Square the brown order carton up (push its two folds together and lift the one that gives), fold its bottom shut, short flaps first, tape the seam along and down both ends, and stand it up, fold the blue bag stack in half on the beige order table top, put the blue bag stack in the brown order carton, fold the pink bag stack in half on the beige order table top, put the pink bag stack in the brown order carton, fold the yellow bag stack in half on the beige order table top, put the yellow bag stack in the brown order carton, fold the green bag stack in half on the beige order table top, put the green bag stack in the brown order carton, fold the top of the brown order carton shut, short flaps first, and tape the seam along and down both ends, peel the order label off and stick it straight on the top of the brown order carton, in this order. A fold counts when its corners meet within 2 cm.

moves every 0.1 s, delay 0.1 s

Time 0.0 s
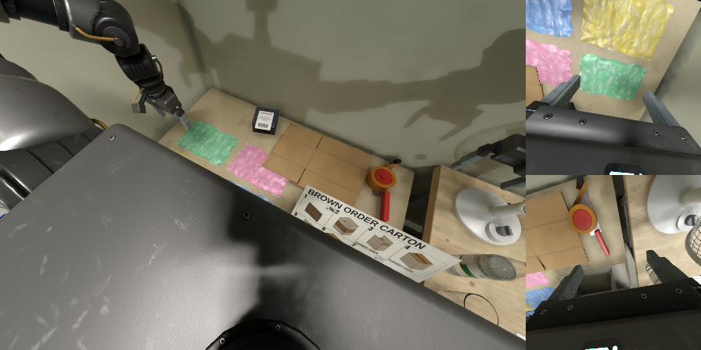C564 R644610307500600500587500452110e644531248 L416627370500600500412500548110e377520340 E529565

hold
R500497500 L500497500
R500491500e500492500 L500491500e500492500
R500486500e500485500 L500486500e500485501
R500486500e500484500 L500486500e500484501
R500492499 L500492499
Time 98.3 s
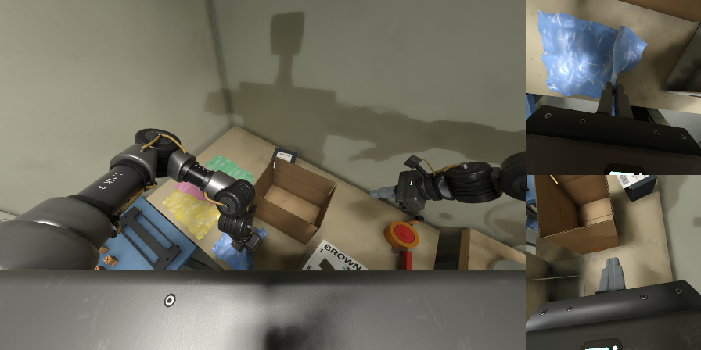C555 R586628324450582529550500587000e656552257 L485670292512599492583486446007e429585331 E500556

hold
hold
hold
hold
hold
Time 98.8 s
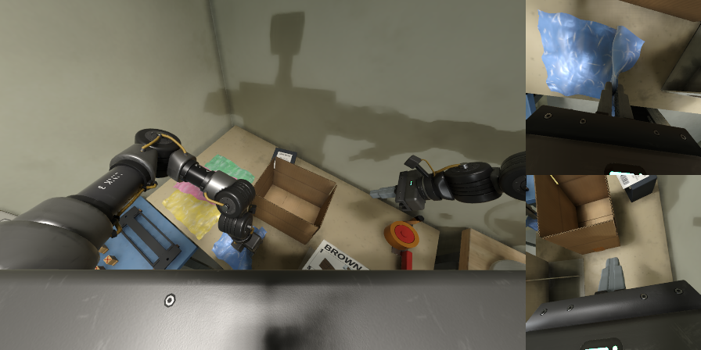C555 R586628324450582529550500587000e656552257 L485670292512599492583486446007e429585331 E500556

hold
hold
hold
hold
hold
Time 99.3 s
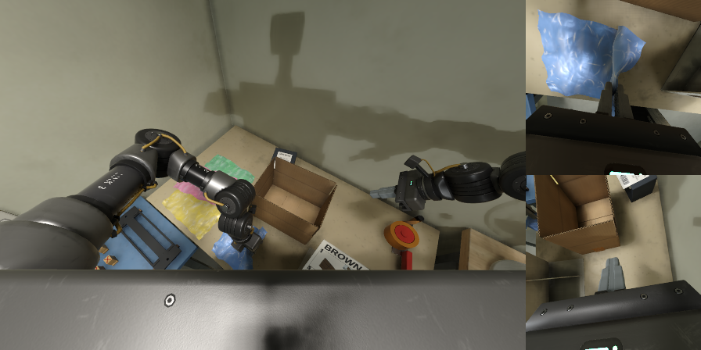C555 R586628324450582529550500587000e656552257 L485670292512599492583486446007e429585331 E500556

L487506508497499495500
L474512516494499491500
L466516520492499489500
L467517519493499489500
L472518517494499490500
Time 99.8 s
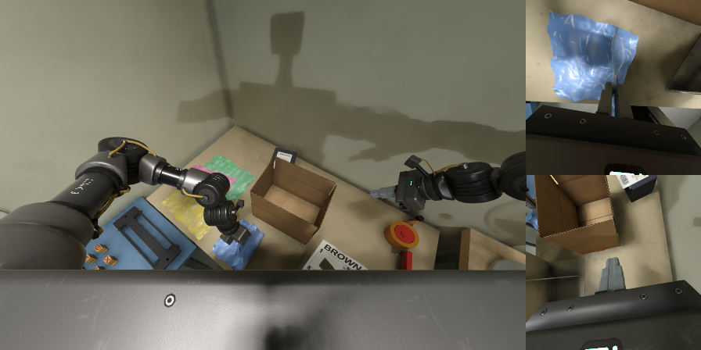C555 R587628324450582529550500587000e657552256 L475676299525595483580470449007e401588324 E500556

L479518514495499492500
L483519511496500493500
L484521511497500493500
L483522510496500494500
L484520510496499494523
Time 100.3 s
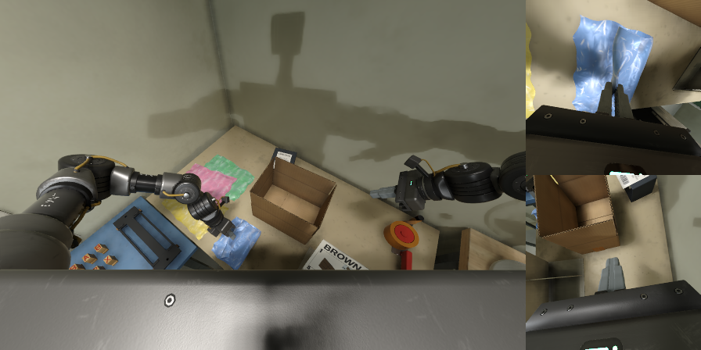C555 R586628324450582529550500587000e656552257 L464686305537590476576456452007e386592315 E500556

L490513506
R500500500 L496505502
Le500497502
hold
R500500500
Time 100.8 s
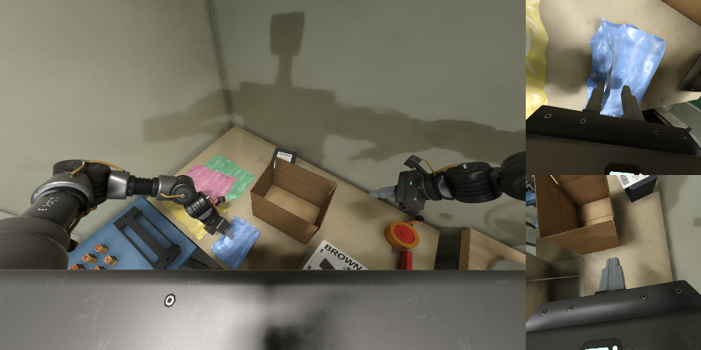C555 R586628325450582529550500587000e656552257 L462690307540588475575453453030e385592313 E500556

L499498501
L493485504501500501500
L490471506502500503540
L497466502504501507540
L507471495506501511540
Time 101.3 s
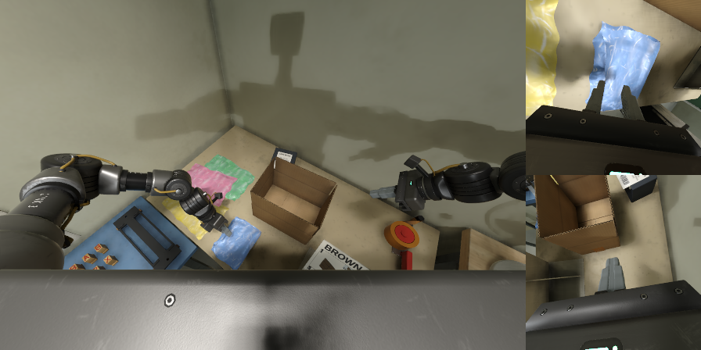C555 R586628325450582529550500587000e657552257 L460680308536591477577458452040e383586315 E500556

L516478490508500513533
L521484487509500514500
L526491484509500515500
L529497482509500515500
L532501480509500514500e593503521
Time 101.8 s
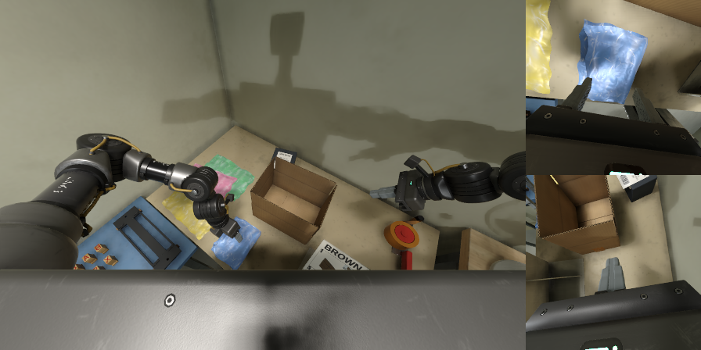C555 R586628324450582529550500587000e656552257 L471673301513599492584485448073e408584328 E500556

L531502480508500513500e597497514
L520502487506500509500
L508501495
hold
hold
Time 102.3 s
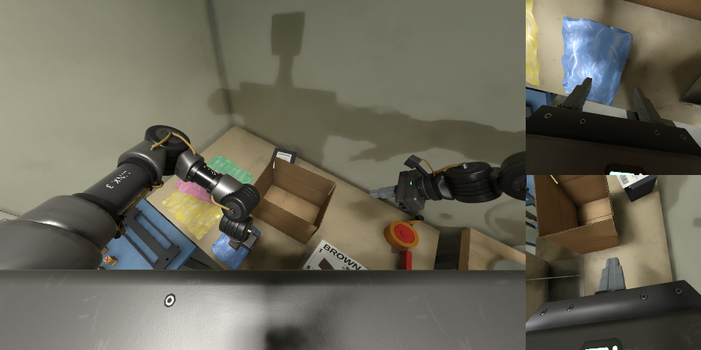C555 R586628325450582529550500587000e656552257 L479674296500600500585500447073e434583332 E500556

hold
hold
L502499498
hold
L500500499
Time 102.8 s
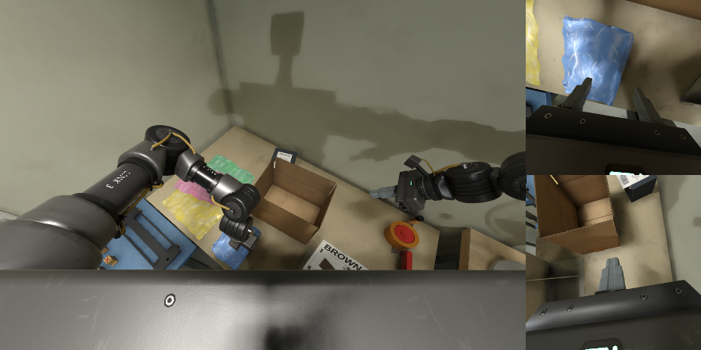C555 R586628325450582529550500587000e656552257 L479674296500600500585500447073e435583332 E500556

hold
hold
hold
L501509499500501500500
L501519499
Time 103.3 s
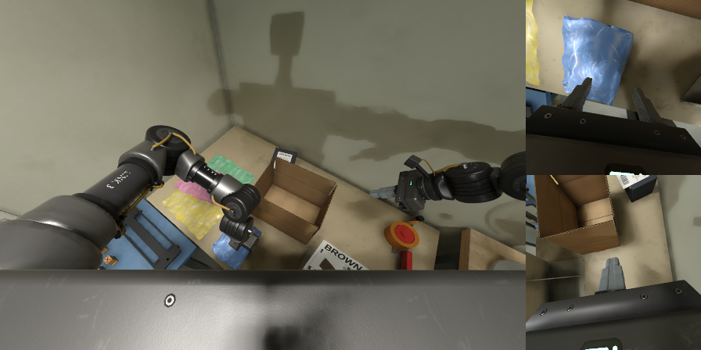C555 R586628325450582529550500587000e656552257 L479675296500600500584500446073e435584331 E500556

L501525499500501500500
L500525500500501500500
L500528500500501500500
L500530500
L500525500
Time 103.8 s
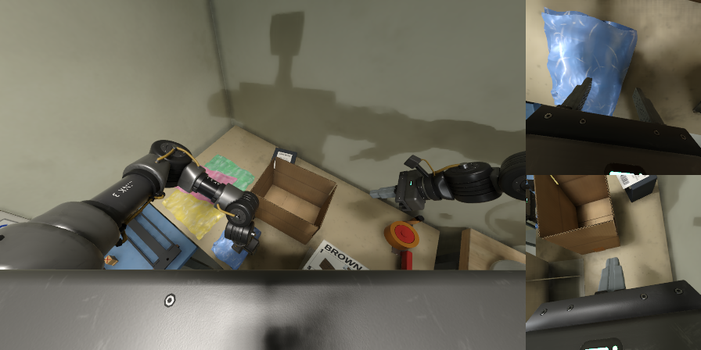C555 R586628325450582529550500587000e656552257 L480689295500600500584500445073e433594327 E500556

L499518500500500500460
L499509500501500499460
L500503499501500499460
L501503498500500499460
L501503499499500500490
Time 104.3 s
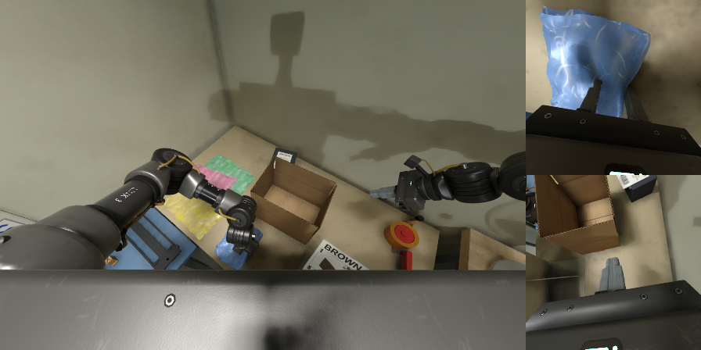C555 R586628325450582529550500587000e656552257 L480693296500600501584501445026e433597325 E500556

L500503499499500500490
L500503500499500499491
L499503500499500499490
L499503499499500499492
L499503499500500500492
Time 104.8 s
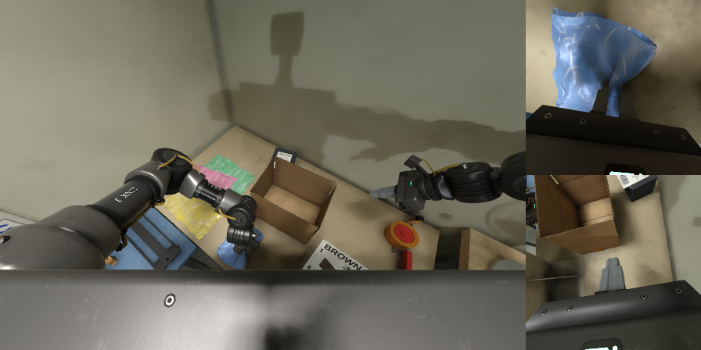C555 R586628325450582529550500587000e656552257 L480693296500600500583500445017e433597325 E500556

L499503500500500500492
L499503499499500500492
L499498500499500500492
L498477501499499500492
L497452502499497499500e502467517
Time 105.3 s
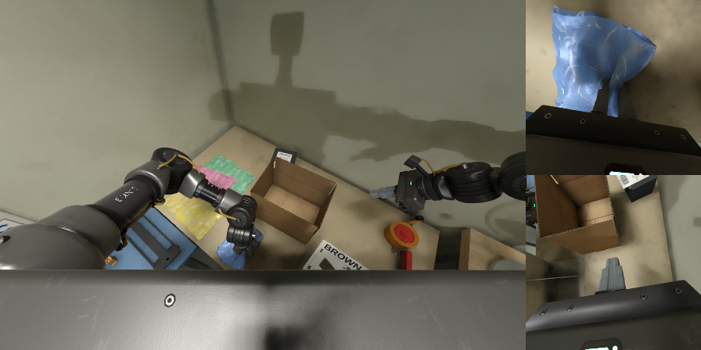C555 R586628325450582529550500587000e656552257 L479690296500600500584500445015e433595326 E500556

L497436502499492499500e508449523
L499433500498487500500e514439523
L500433499497481500500e518428520
L501432499497476500500e515424516
L501433498496474500500
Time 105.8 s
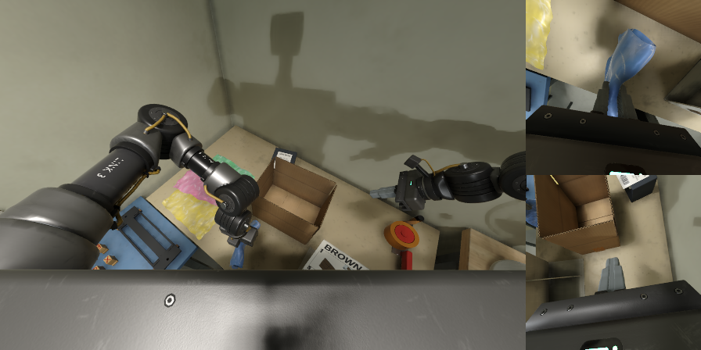C555 R586628325450582529550500587000e656552257 L479657296502600498595497469015e438564337 E500556

L501433498496474500500
L502435500496473500500
L506437503496472500500
L513443509496472500500
L521451515496472500500e490450492
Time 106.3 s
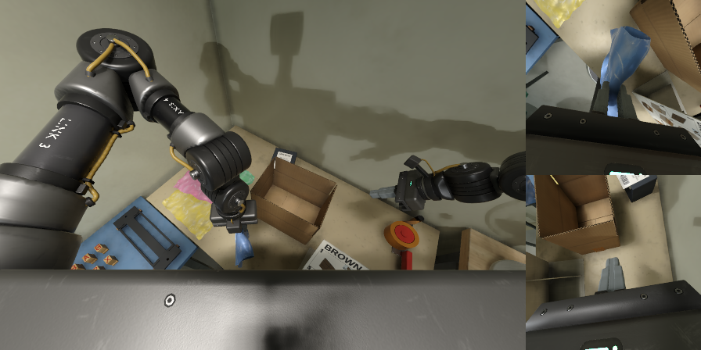C555 R586628325450582529550500587000e656552257 L482625297505600493599496516015e435533337 E500556

L530461523496472500500
L538470530497471499493
L544482535497472499493
L548491539497474499493
L551496542497475499500
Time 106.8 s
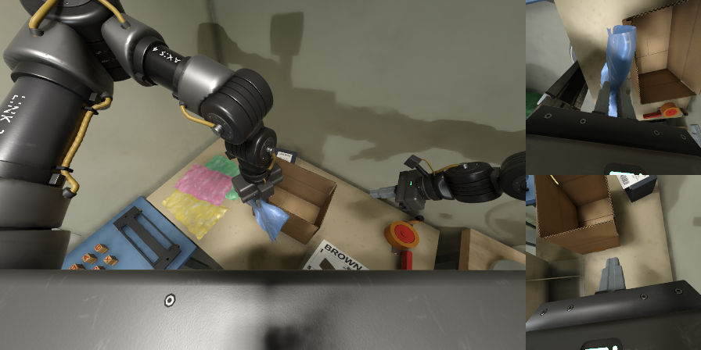C555 R586628325450582529550500587000e656552257 L502612313510599490579498561013e439523335 E500556

L551499542498476499500
L552500543498476499500
L548501540499478499500
L531500525500486499500
L511501509
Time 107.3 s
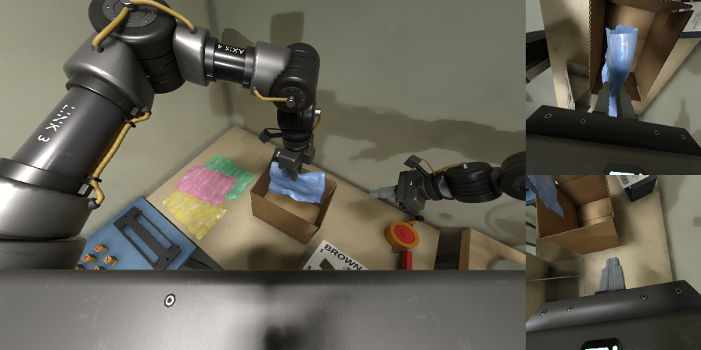C555 R586628324450582529550500587000e656552257 L525611332514599490551501586013e455527333 E500556

L500500501501499499500
hold
hold
hold
hold
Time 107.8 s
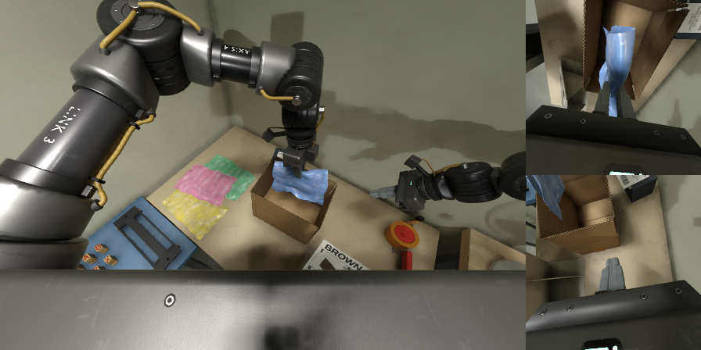C555 R586628325450582529550500587000e656552257 L525611333515598491550500586013e456527333 E500556

hold
hold
hold
hold
hold
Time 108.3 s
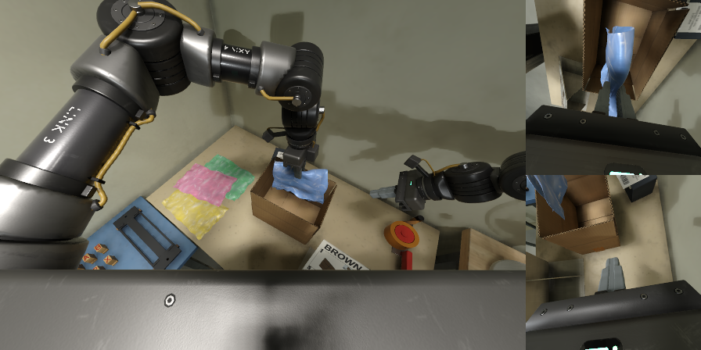C555 R586628325450582529550500587000e656552257 L525611333515598491550500586013e456527333 E500556

L500500500
hold
hold
hold
hold
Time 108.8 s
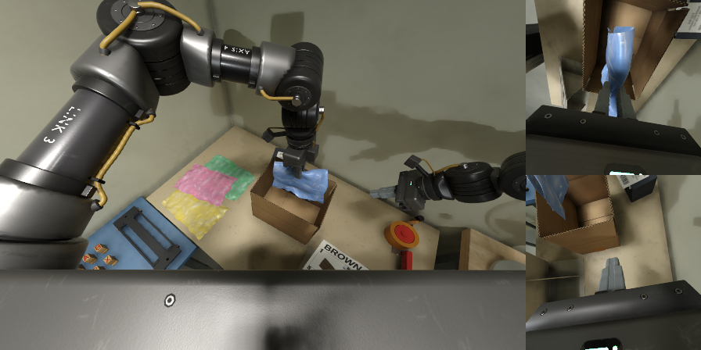C555 R586628325450582529550500587000e656552257 L525611333515598491550500586013e455527333 E500556

hold
hold
hold
hold
hold
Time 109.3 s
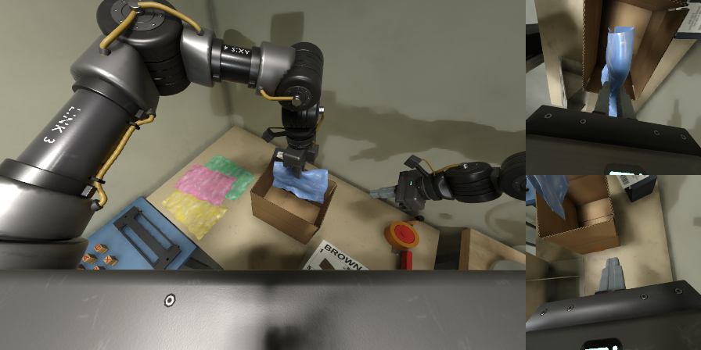C555 R586628325450582529550500587000e656552257 L525611333515598491550500586013e455527333 E500556

hold
hold
hold
hold
hold
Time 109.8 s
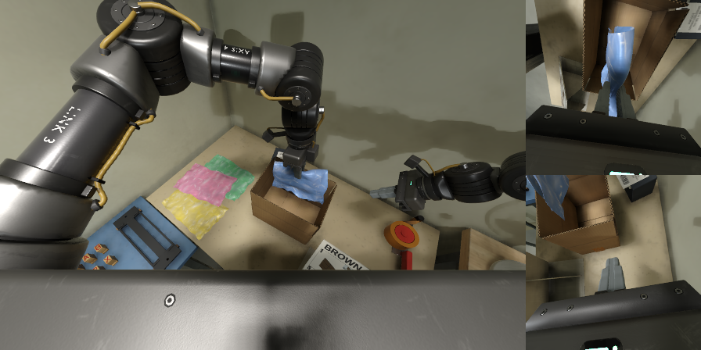C555 R586628325450582529550500587000e656552257 L525611333515598491550500586013e455527333 E500556

hold
hold
hold
hold
hold
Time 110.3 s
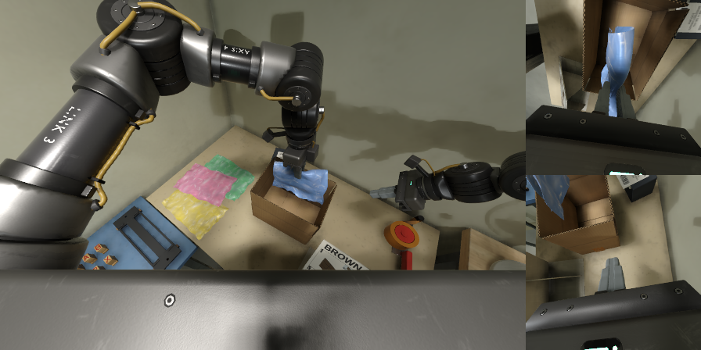C555 R586628325450582529550500587000e656552257 L525611333515598491550500586013e455527333 E500556

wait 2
L498524500e501514503
L497548500500499500500e503530505
L498562500e503542506
L499561501e504543504
L500561500500500499500e506542502
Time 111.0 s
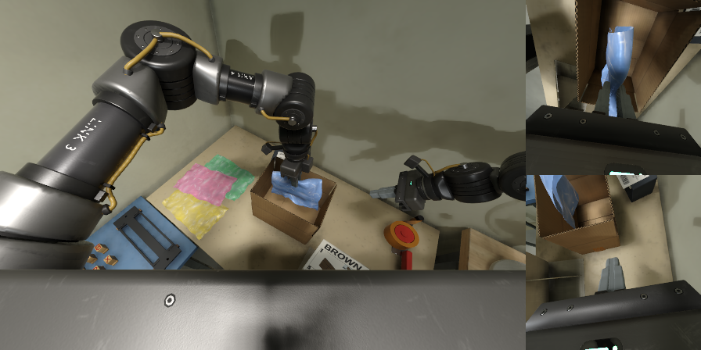C555 R586628325450582529550500587000e656552257 L524630333515598491550500587013e457542335 E500556

L500560500
L500561500
L500559500
L502552503
L504544506
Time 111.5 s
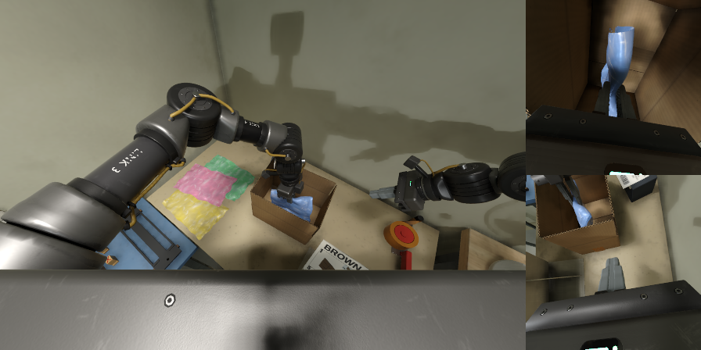C555 R586629325450582529550500587000e656553257 L525662333515598491550501587013e461565332 E500556

L505538509
L506534510e513530488
L506532510
L505530510
L504519507
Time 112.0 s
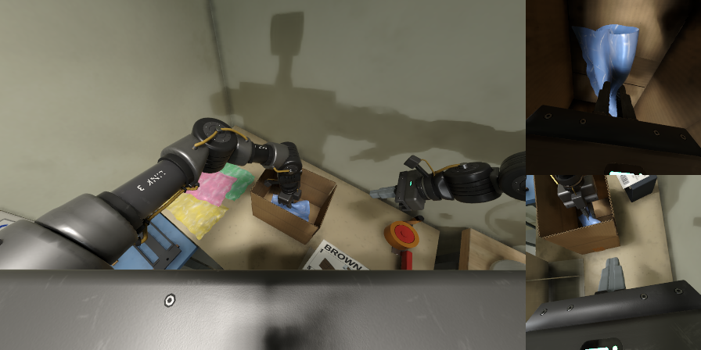C555 R586628325450582529550500587000e656552257 L527680338515598491550501587013e469579326 E500556

hold
hold
hold
hold
hold
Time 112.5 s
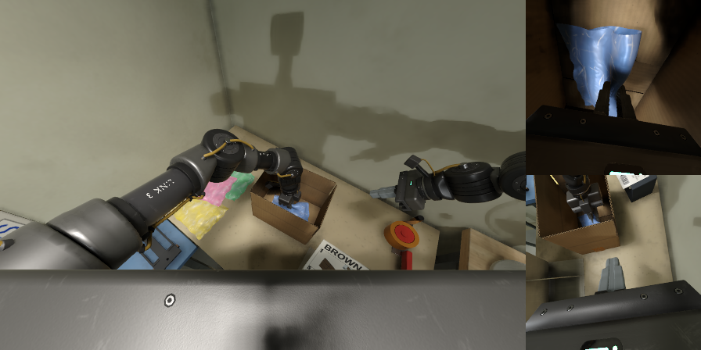C555 R586628325450582529550500587000e656552257 L528684339516598491550500587013e470580324 E500556

L499500500
L499500501
L499500501
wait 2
L500500500500500500532
hold
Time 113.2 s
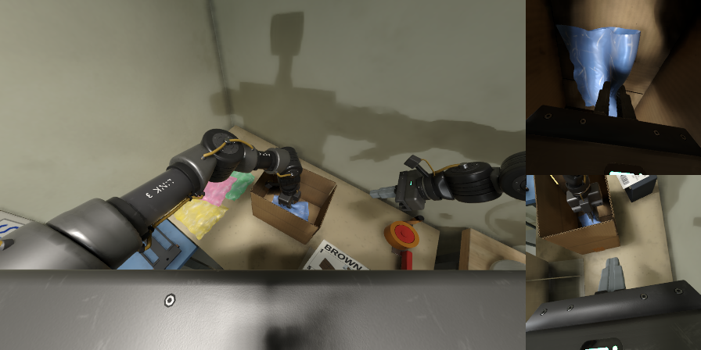C555 R586628325450582529550500587000e656552257 L528684339516598491550500587013e470580325 E500556

hold
hold
hold
hold
L500485499500500500505
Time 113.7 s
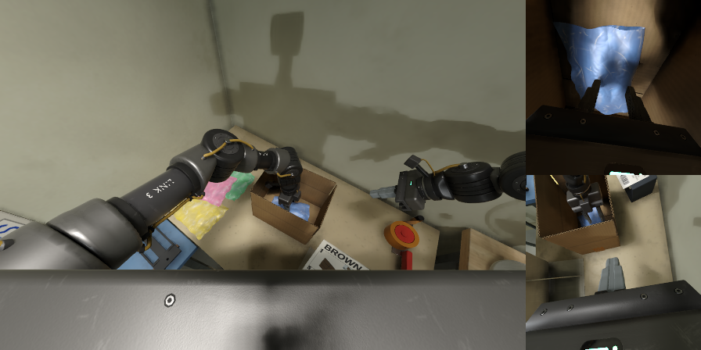C555 R586628325450582529550500587000e656552257 L528684339516598491550500587045e470580324 E500556

L500459498
L499438498
L498431497500500501500
L498430496
L499429497
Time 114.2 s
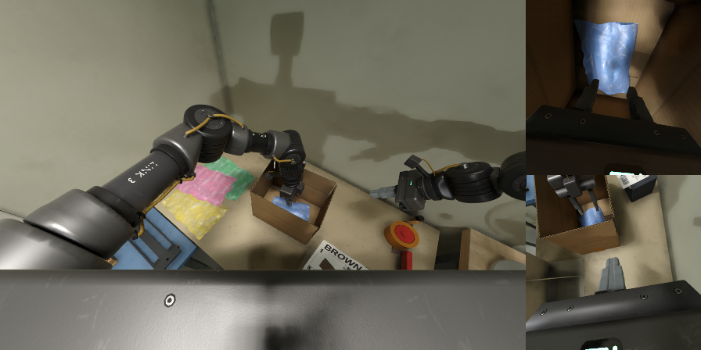C555 R586628325450582529550500587000e656552257 L528659338515599492550500587050e463561332 E500556

L496431498500501500500
L491431499500504500500
L478443503500511501500
L461461509502521502500
L449480514503528502500
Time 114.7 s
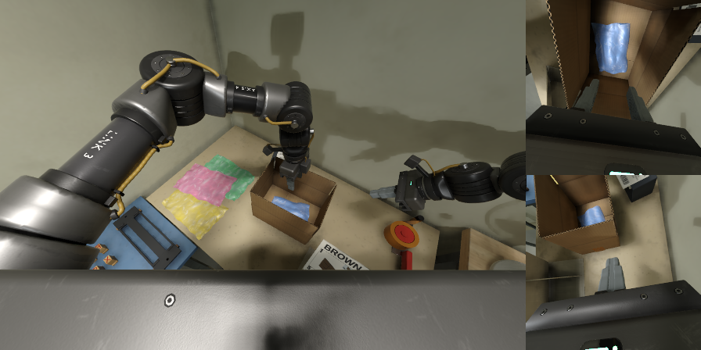C555 R586628325450582529550500587000e656552257 L522627338514599492559499581050e452540336 E500556

L444494516503531501500e460479504
L444501516503531501500
L444502516503531502500
L446502516503531502500
L446502516504531502500
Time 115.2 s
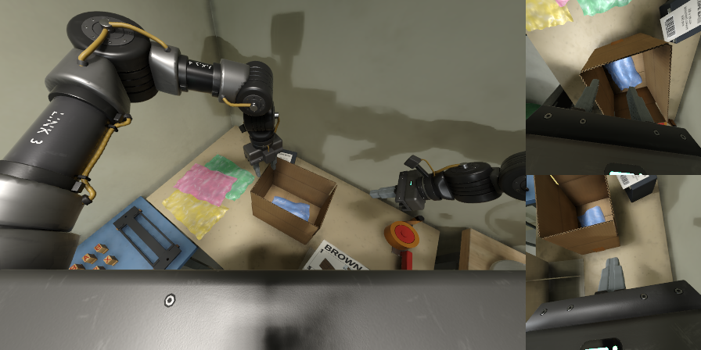C555 R586628324450582529550500587000e656552257 L494624346507599493592496539050e432532337 E500556

L445503516504531502500
L444505517504531502500
L445513517503531501500
L446523517504530501500e470504496
L454537516503525501500
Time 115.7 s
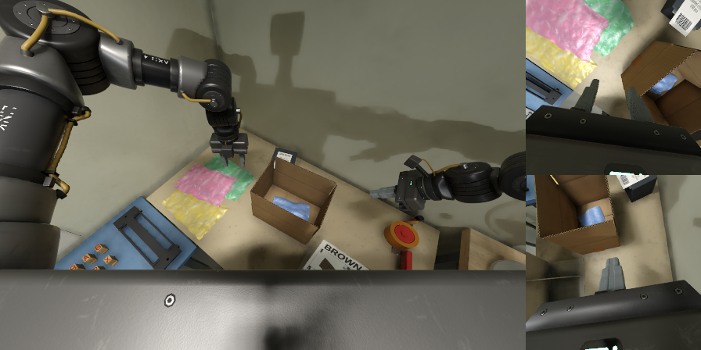C555 R586628325450582529550500587000e656552257 L466629355502600497599498484050e414530335 E500556

L467551514503518501500
L479563510502511501500
L490567507501505500500e500556504
L496569505
L497570504501500500500
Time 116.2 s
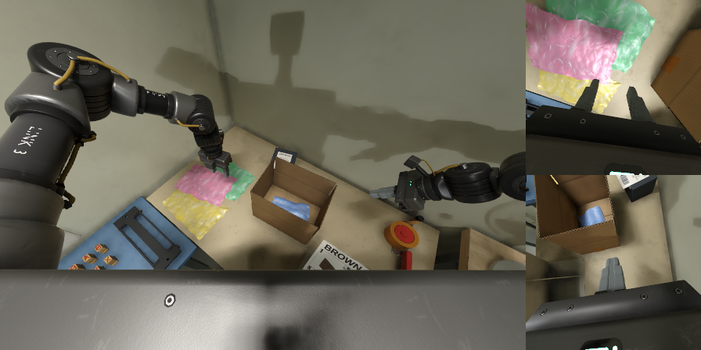C555 R586629324450582529550500587000e656552257 L452658360500600499592500461050e411553336 E500556

L498554503
L500529501e505526498
Le500509499
hold
L501499499500500500500
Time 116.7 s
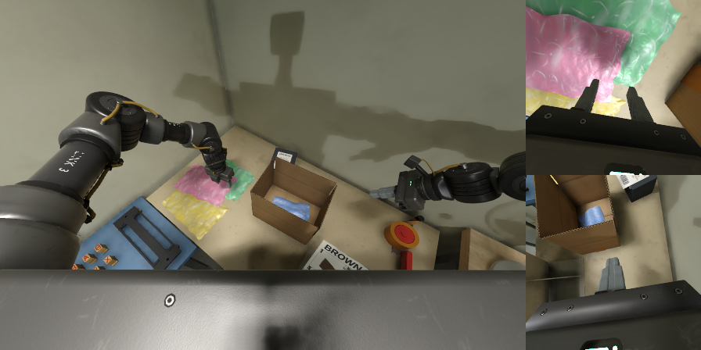C555 R586628324450582529550500587000e656552257 L452675361500600500592500461050e414564335 E500556

L499509501
R500500500 L496525504
L496535503e504532493
L497535502e505534492
L499528500
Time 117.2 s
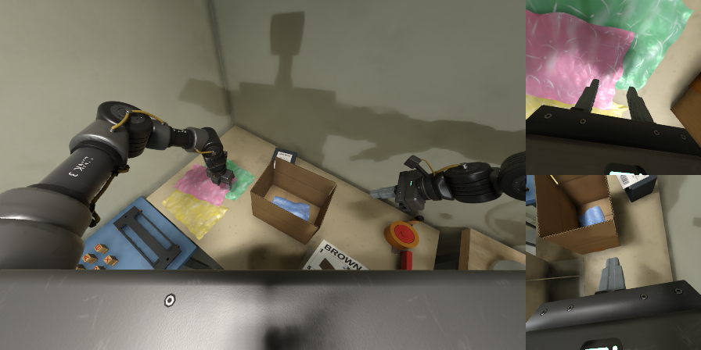C555 R586628324450582529550500587000e656552257 L451685362500600500592500461050e416575333 E500556

L500520500
L500512500
L500505500
hold
hold
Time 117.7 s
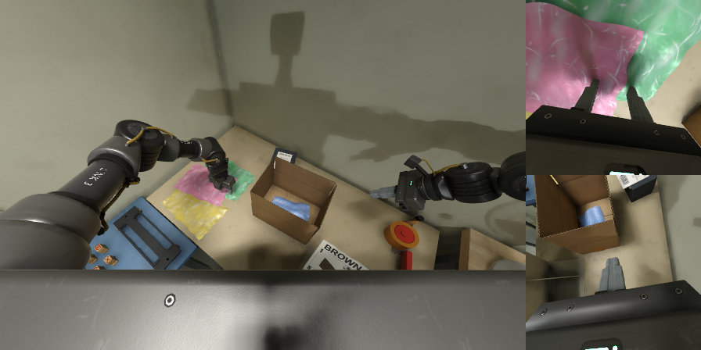C555 R586628325450582529550500587000e656552257 L450693362500600500592500461050e418580332 E500556

L500500500500500500460
L500500500500500500460
L500500500500500500460
L500500500500500500490
L500500500500500499492
